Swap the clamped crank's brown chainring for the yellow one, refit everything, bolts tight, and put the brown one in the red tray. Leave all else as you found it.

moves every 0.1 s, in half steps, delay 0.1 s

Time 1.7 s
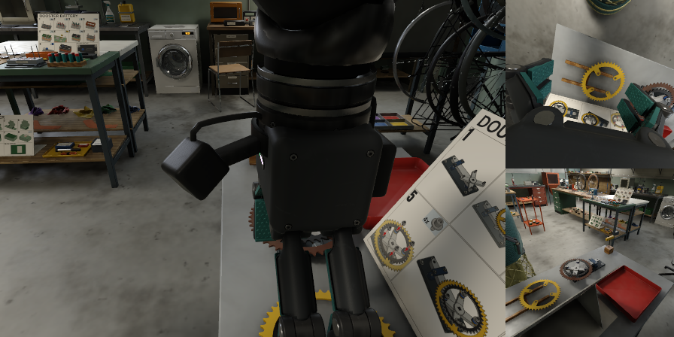C528 R508550296500600500490500600112e418441235

hold
B500500502
B500500506
B500500513
B500500519
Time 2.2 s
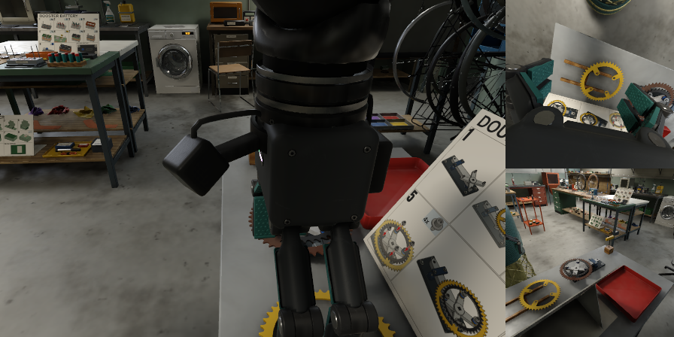C528 R508550299500600500488500599112e419441237

B500500525
R500500503 B500500532
B500500538
B500500543
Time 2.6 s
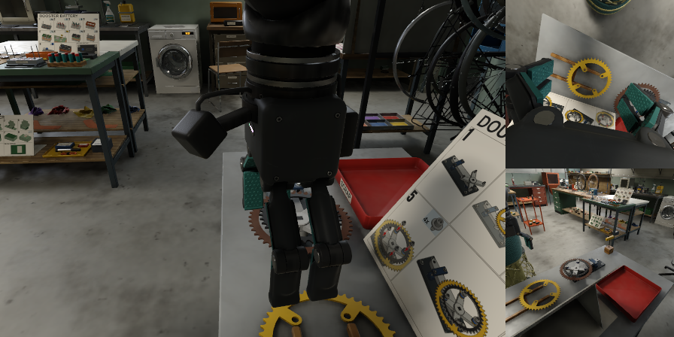C528 R506550311500600500480500598112e421441241

R499500501 B500500549
B500500554
B500500559
B500500563
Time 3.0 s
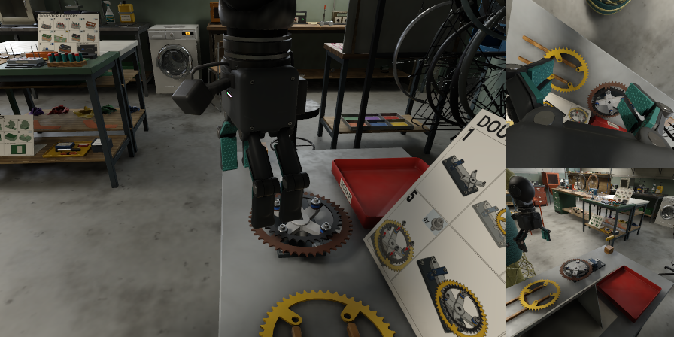C528 R500550335500600500466500594112e427441252

R499498501 B500500567
B500500571
R499500501 B500500575
B500500578
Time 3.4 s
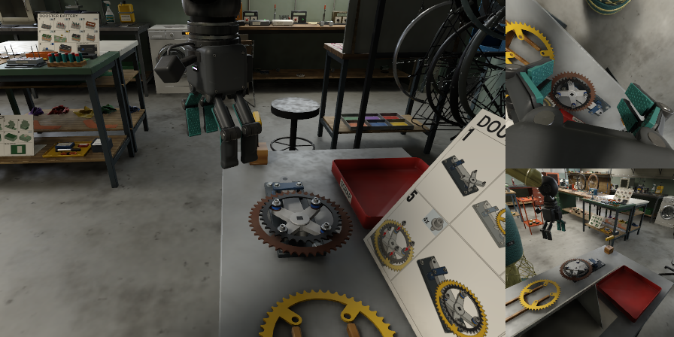C528 R485550365500600500447500585112e431441269

R499500501 B500500580
B500500581
B500500583
B500500584
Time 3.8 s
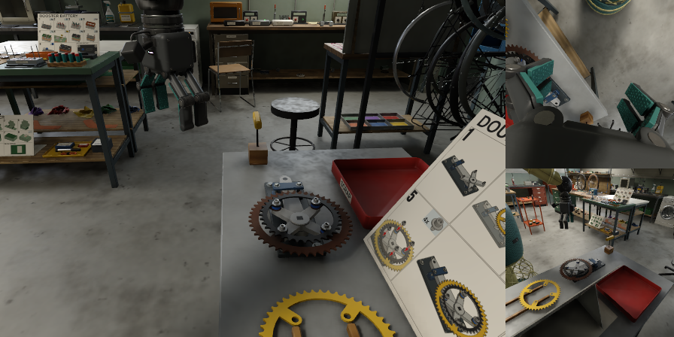C528 R457550400500600500426500567112e432441294

B500500585
B500500585
B500500584
B500500582
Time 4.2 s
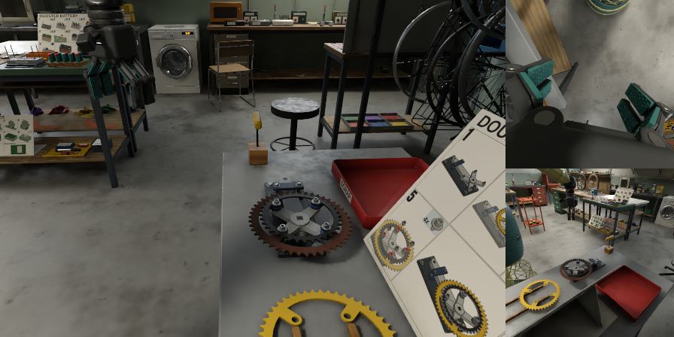C528 R423550423500600500411500545112e426441315

B500500581
B500500580
B500500577
B500500574
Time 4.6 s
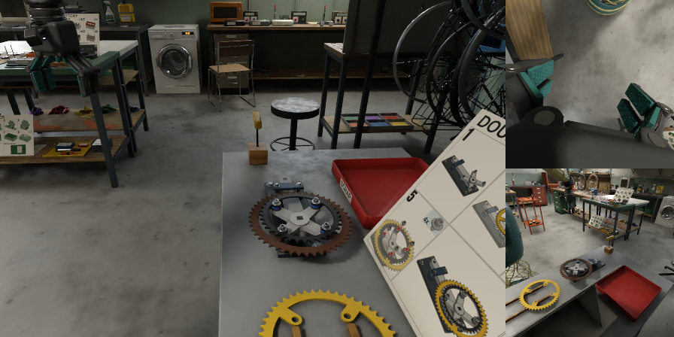C528 R392550436500600500403500525112e419441328

B500500571
B500500567
B500500562
B500500558
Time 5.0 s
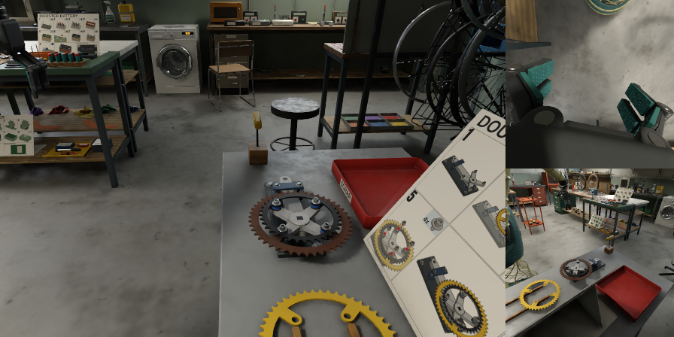C528 R355550442500600500400500502112e404441345

R501500499 B500500554
B500500548
B500500543
B500500537
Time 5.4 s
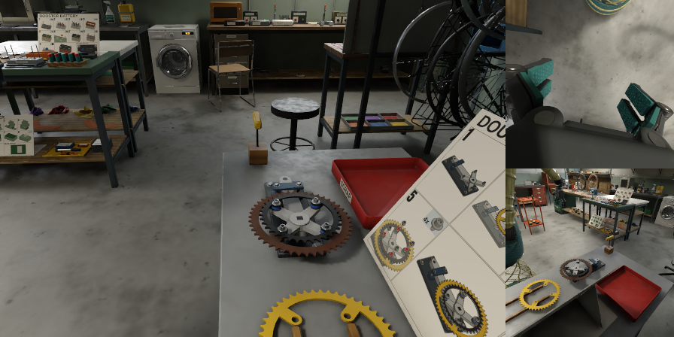C528 R331550440500600500401500487112e394441352

R501498501 B500500531
B500500525
R503500500 B500500519
B500500512
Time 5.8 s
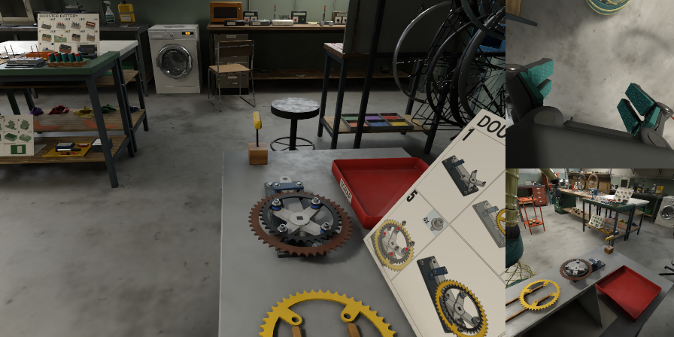C528 R320550439500600500402500480112e390441355

B500500506
B505500501
B516500499
B530500499
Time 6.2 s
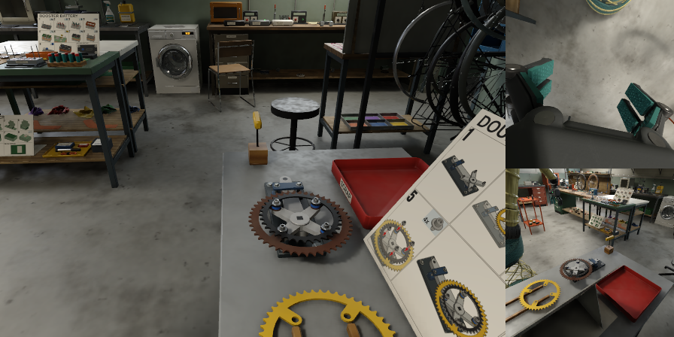C528 R317550439500600500402500478112e388441357

B543500500
B552500500
B557500500
B559500500
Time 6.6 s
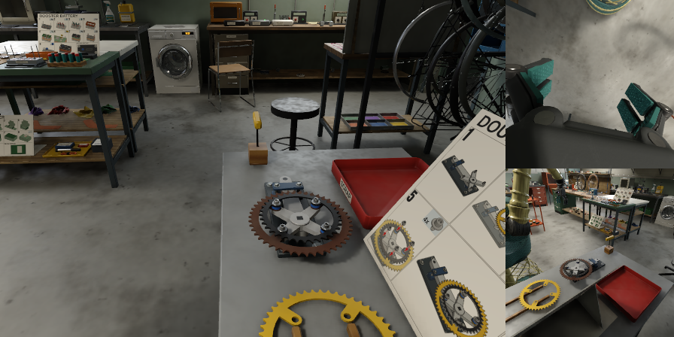C528 R313550459500600500402500478112e384441374

R500500500 B557500500
B551500500
B541500500
B528500500
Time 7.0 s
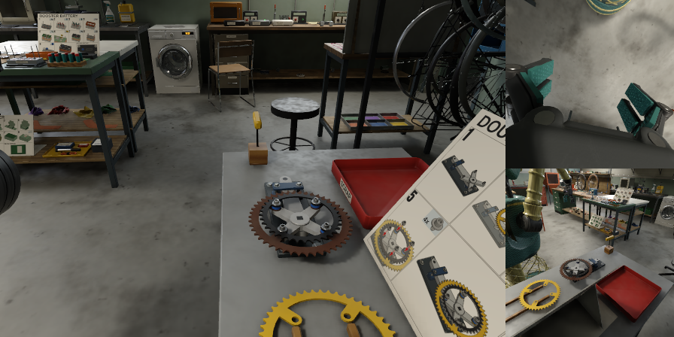C528 R308551482500600500402500478112e379441397

B514500499
B504500495
B500500487
B500500475
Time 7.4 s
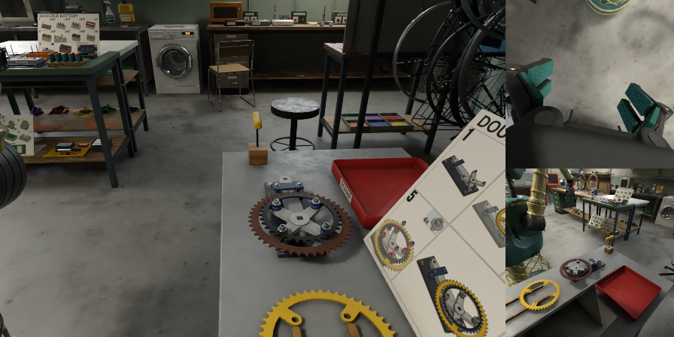C528 R309550487500600500402500480112e379441404

R503500503 B500500464
R504500501 B499500454
B499500445
B499500437
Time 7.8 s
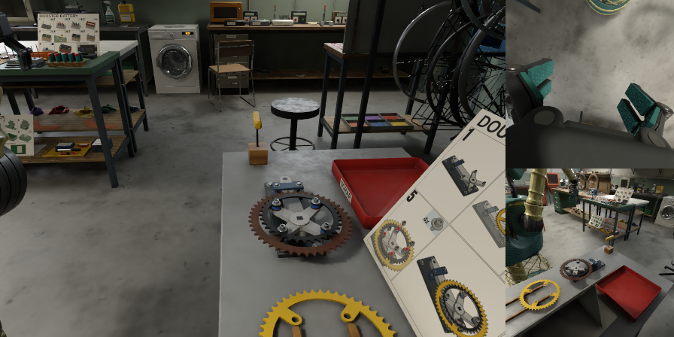C528 R331550490500600500400500493112e388441398

R500500500 B500500431
R501500499 B500500426
B500500423
B500500422
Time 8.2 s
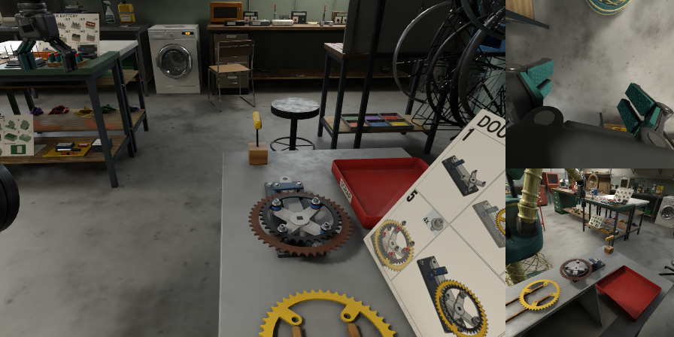C528 R366550488500600500401500515112e402441385

B500500422
B500500425
B500500429
B500500435
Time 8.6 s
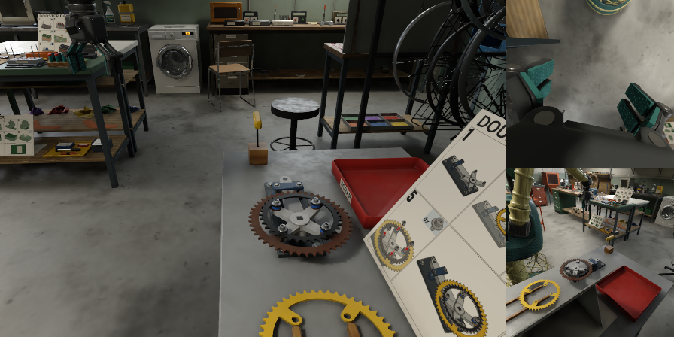C528 R401550477500600500407500538112e413441369

B500500442
B500500451
B500500461
R497500503 B500500471
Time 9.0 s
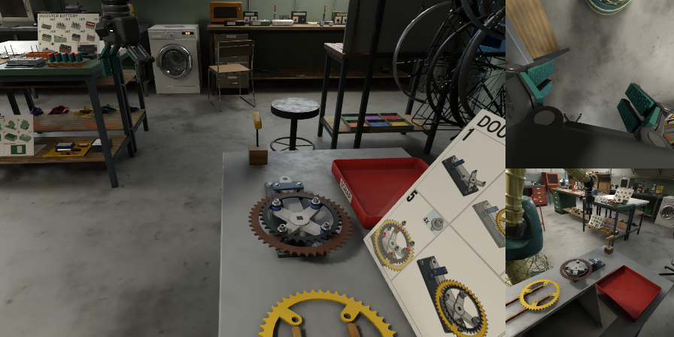C528 R423550466500600500414500551112e418441358

B500500482
R496500501
hold
hold
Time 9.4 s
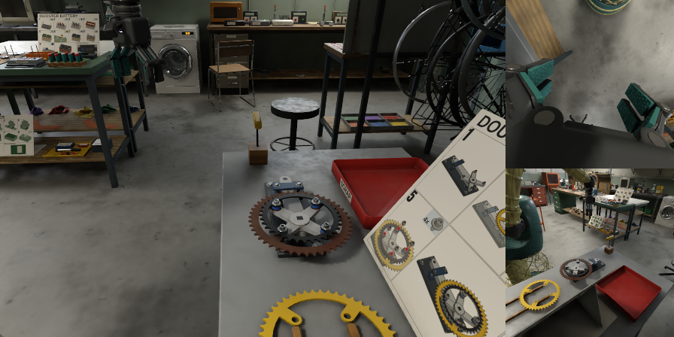C528 R427550464500600500416500554112e418441355

hold
hold
R521500498500508500500
R548500497500518500500
R581500492500528500500
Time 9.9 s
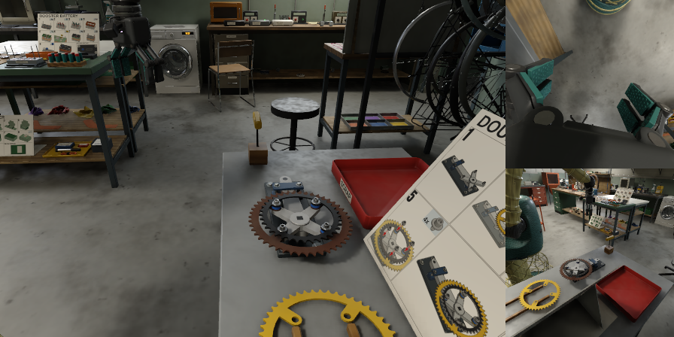C528 R430550464500600500418500558112e419441355

R605500491500536500500
R617498489500540500500
R623498489500542500500
R624500488499544499500e531512511
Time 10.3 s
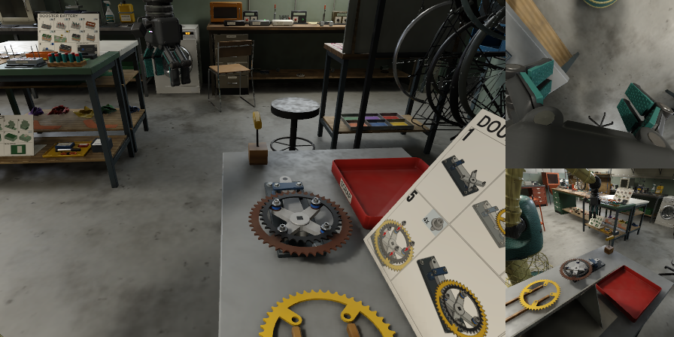C528 R449550462499600500434499575112e423442356

R624500488500544497500
R624500488500544497500
R623500489499544499500
R622500490499544499500
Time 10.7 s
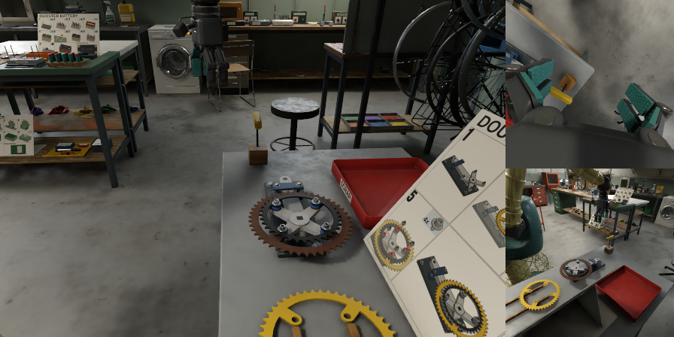C528 R477550459499600500462500593112e430445359

R619508490500542497500
R592538492500532497500
R558570495501520499500
R527572498e528520522
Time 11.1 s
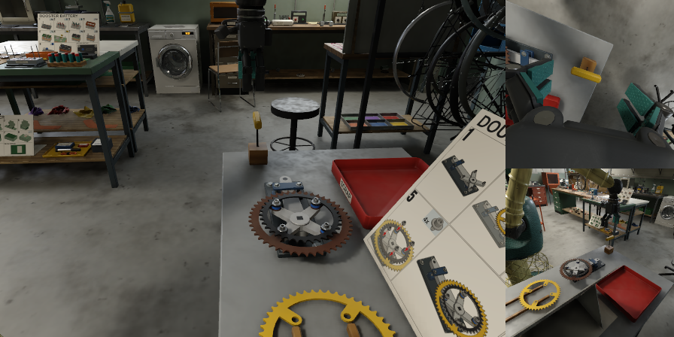C528 R501553457499600500491500600112e438450365

R508552500500502497500e517512514
R497526500
hold
hold
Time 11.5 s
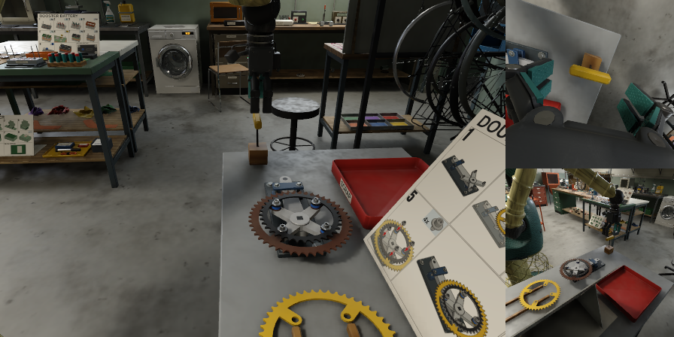C528 R505565457500600500495500600112e443454368

R499500501
R499504501500500500488
R499524501503500497500
R497544500504500493500
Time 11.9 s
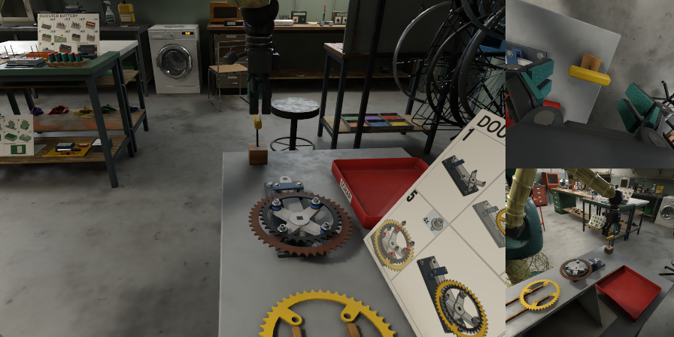C528 R504567457501600501495499600101e442454369

R497552500
R496548501
R499528499
hold
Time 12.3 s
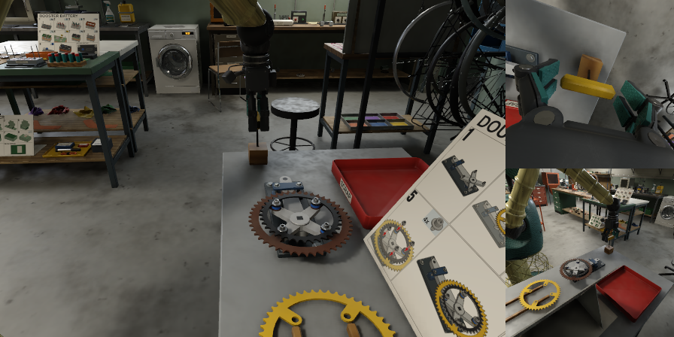C528 R504577457503600502495498600100e443456372

R499498499
R497498503501498499460
R499502501500498500460
R500500500500500500460
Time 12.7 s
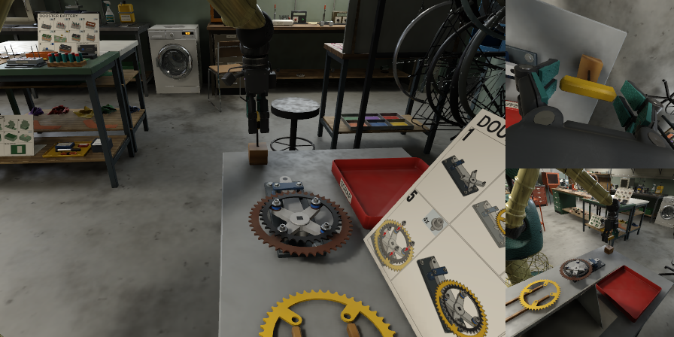C528 R504577457504600502494498600096e443456372

R501498499500502500460
R500500500500500500490
R499500499500500500490
R499500499500500500490
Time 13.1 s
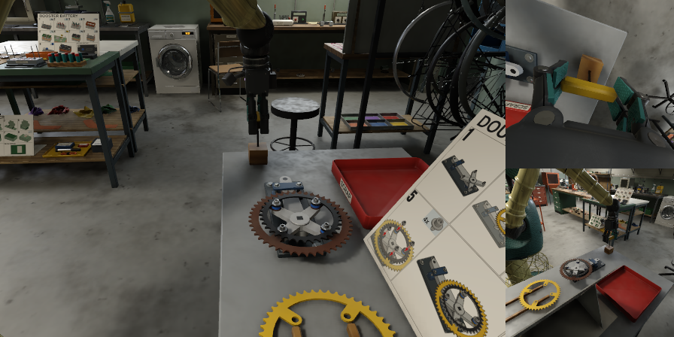C528 R504577457503600502495498600079e443456372

hold
hold
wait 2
R501496501497500503500
R504490501496500507500
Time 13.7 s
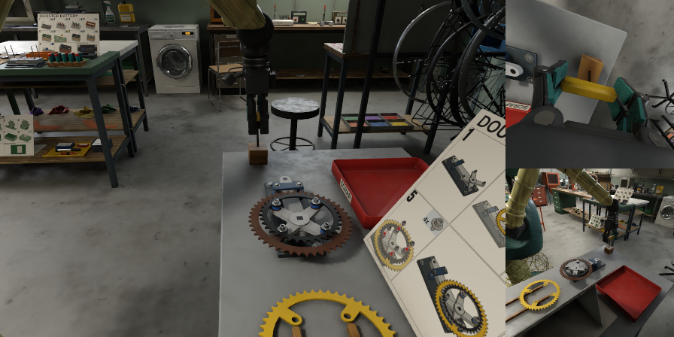C528 R504577457503600502495498600079e443456372

R503478503496500507500
R501464501
R497450500
R499440499499506499500
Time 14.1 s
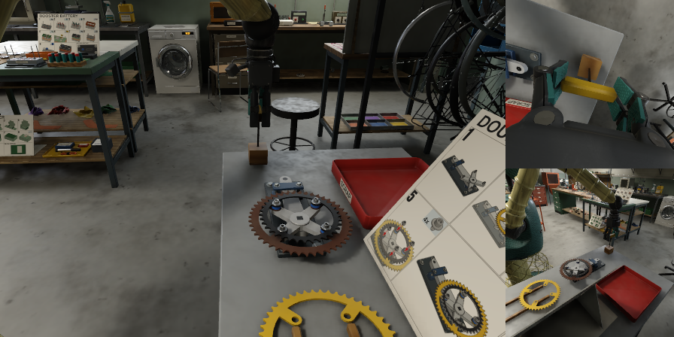C528 R504570457500600500495500600079e443455371

R503424489500528500500
R505418472500554500500
R514442432500568500500e449470472
R525474395500574500500e457470464
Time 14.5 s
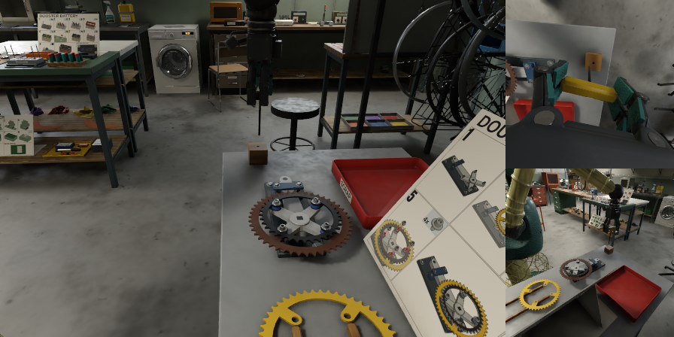C528 R505556453500600501523499597079e436451368

R534494377499574501500e460474464
R536498372497574500500e463478472
R533498375497572500500e463482478
R533498375497572500500e466486486
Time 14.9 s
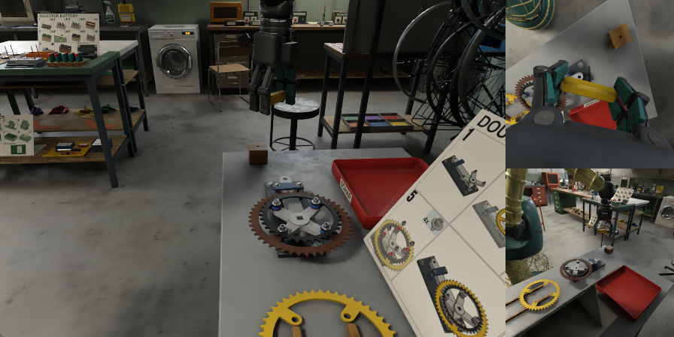C528 R513554422500600501576500565079e426444359

R534500374497572500500
R536502372499572499500
R533500372499572499500
R531500374497572500500
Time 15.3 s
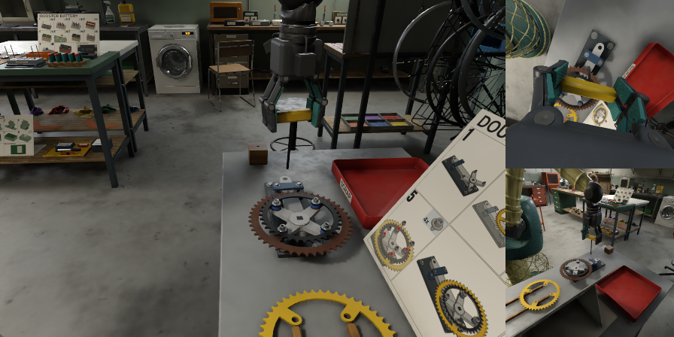C528 R521554394500600501599500515079e420442356

R531500380497570500500
R530502389497564500500
R520510419497546500500e510504507
R511520452497528500500
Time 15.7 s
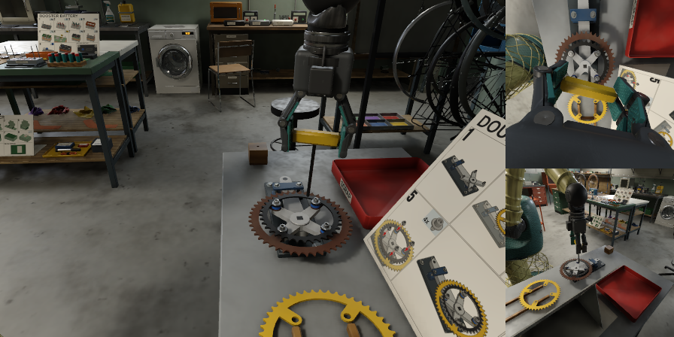C528 R527555371499600501595501469079e421442357

R504516479
R501506496499504499500
hold
hold
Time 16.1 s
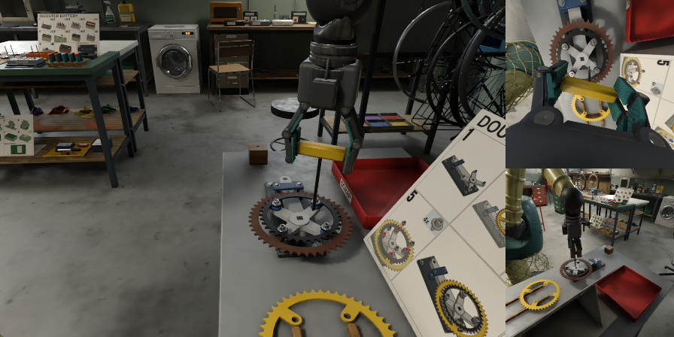C528 R528557369500600500593500463079e422443358

R506502494500520500500
R514506489500546500500
R518510487500566500500
R520512486500572500500
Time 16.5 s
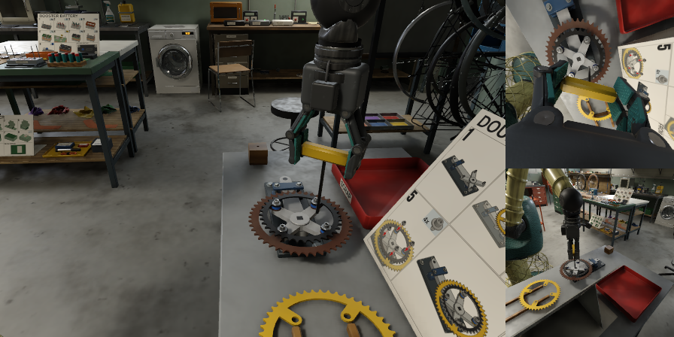C528 R530558367500600500582500443079e422445363

R517510486499562499500
R513506487499546499500e509520534
R504502493500526500500
R500502497500508500500
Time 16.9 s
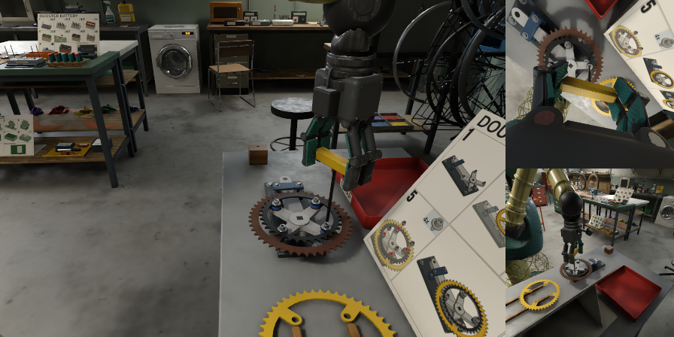C528 R533560364500600500550500414079e425451374

R500504500
R499506501
hold
hold
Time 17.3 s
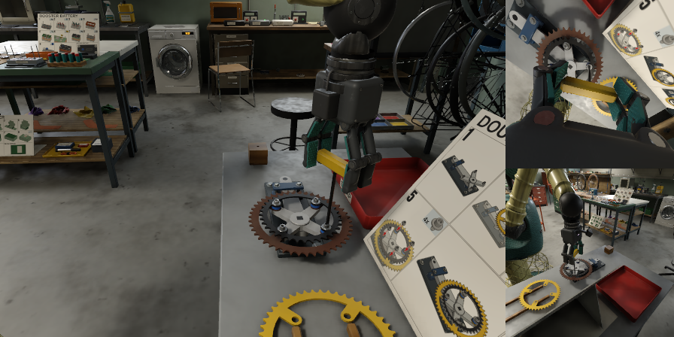C528 R533561364500600500550500413079e425451375

R500498497
R500492497
R499486499
R496484501
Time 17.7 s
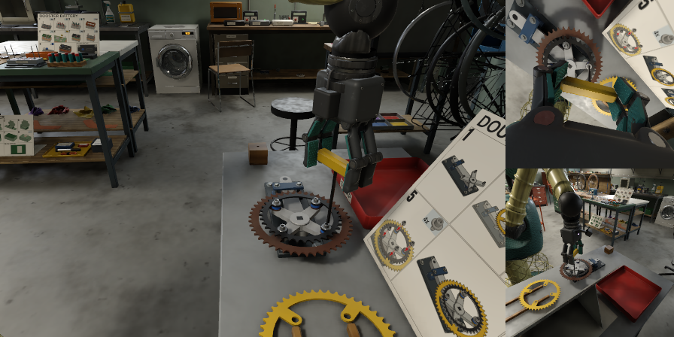C528 R533560364500600500550500414079e425451374

R494490509
R492500514
R489506517
R489504514
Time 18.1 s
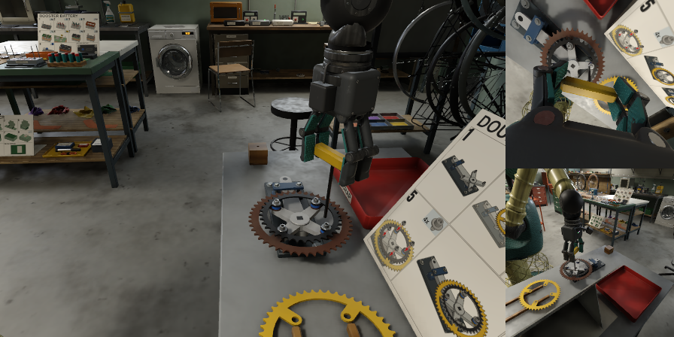C528 R532559366500600500550500413079e422451376

R492500509
hold
hold
R500500503
R500500500
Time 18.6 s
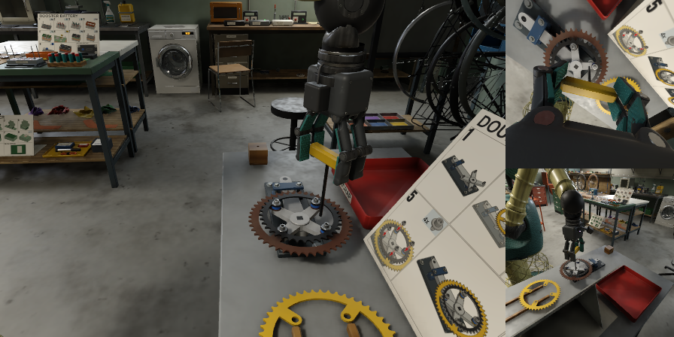C528 R531559367500600500550500414079e422451376

R504500493500496500500
R508502486500492500500
R511502483500490500500
R508502486500492500500
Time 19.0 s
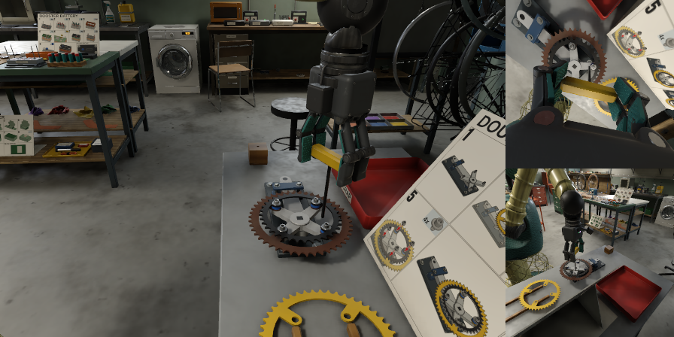C528 R532560365500600500554500416079e424450374

R503502491500496500500
R500504497
R499504499
R500506500
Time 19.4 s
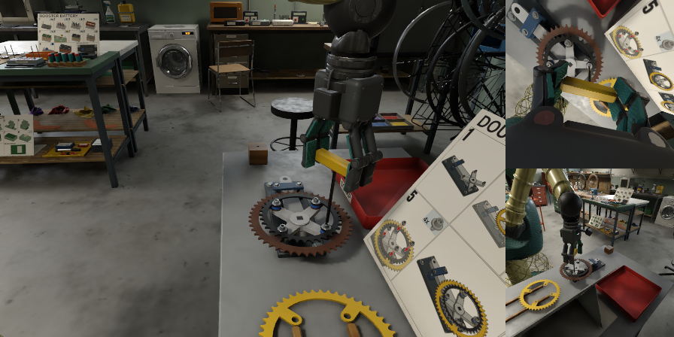C528 R533561364500600500556500417079e425450373

hold
R500500500
hold
hold
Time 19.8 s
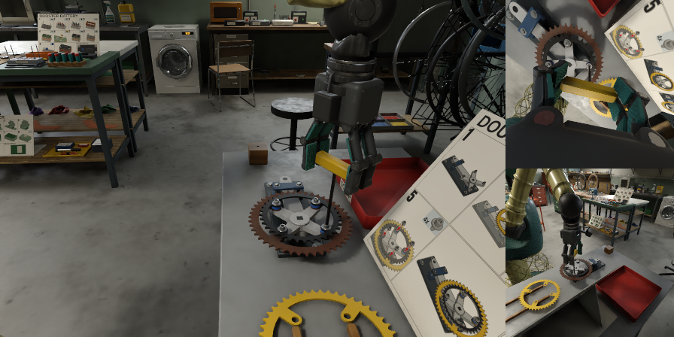C528 R533561364500600500556500417079e426450373

hold
R499500501500472500500
R499502501500440500500
R500502500501416499500
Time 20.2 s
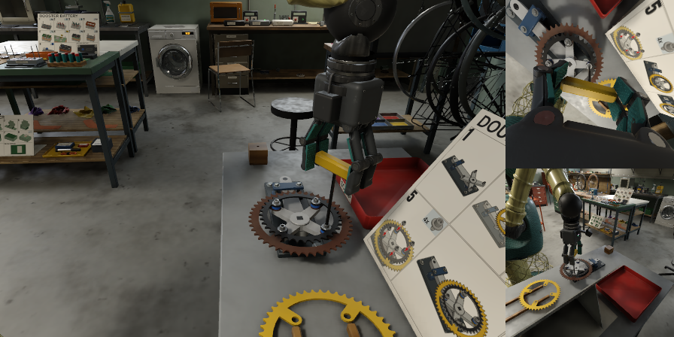C528 R533561364500600499568499426079e426448368

R500502500503398500500e524464392
R501502501501390501500
R501502499501390501500
R500502500501392501500e537484377
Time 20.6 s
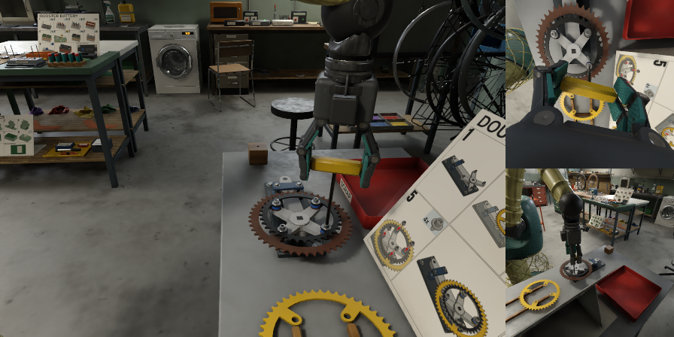C528 R533561364500600499600500494079e431442346

R500502500501392501500
R500500500503394503500
R500500503503398503500e530502423
R497500503501400501500e514502469
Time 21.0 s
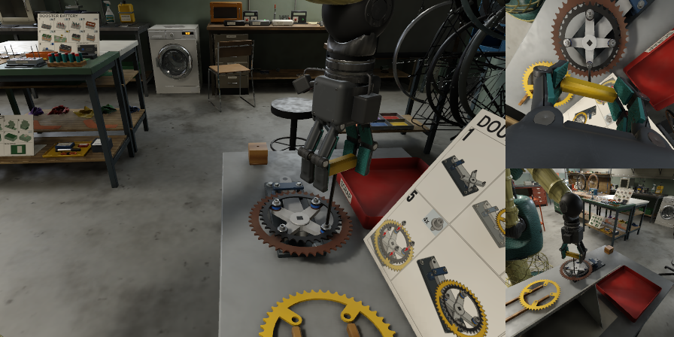C528 R533561364500600499572500569079e438441325

R497500503500402500500e504500493
R497500503501402501500e500500500
R497500500501400501500e501502501
R497500500501400501500e500500500
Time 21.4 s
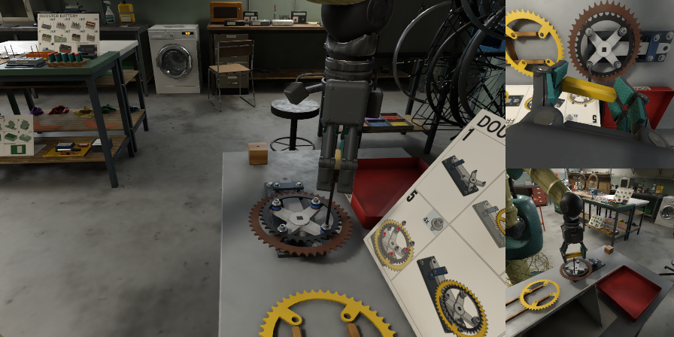C528 R533561364501600500505500600079e438441324

R496500501499400501500e501500501
R496500501497400500500e501502504
R497500500499400501500e501502504
R499500499499400501500e501500504
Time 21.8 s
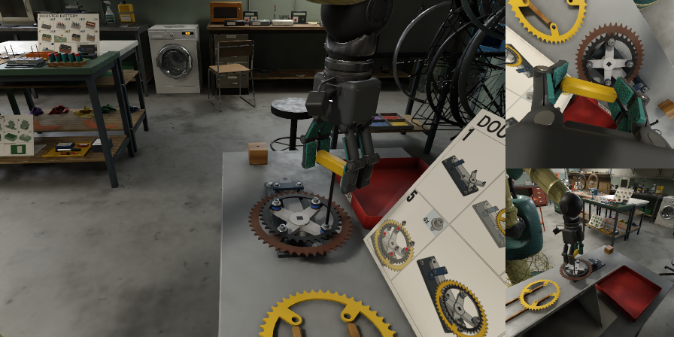C528 R533561365501600500434501575079e438441324

R499500496499402501500e501500504
R499500496500402500500e497500506
R499500496499400499500e497500509
R499500499497400497500e497500511
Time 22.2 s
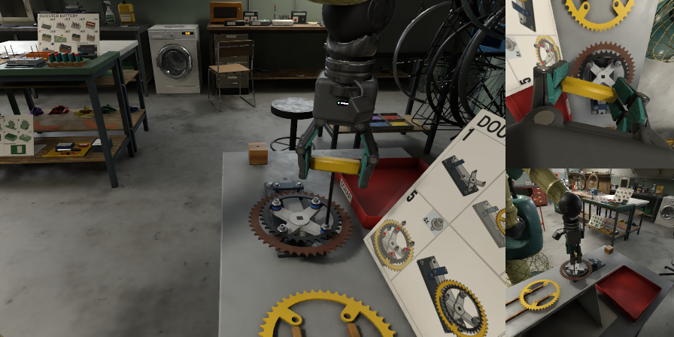C528 R532561364500600501402500519079e438441323

R500500500496400499500e497500511
R501500499499400499500e499502510
R501500499499400499500e499500507
R501500499500400497500e499500504
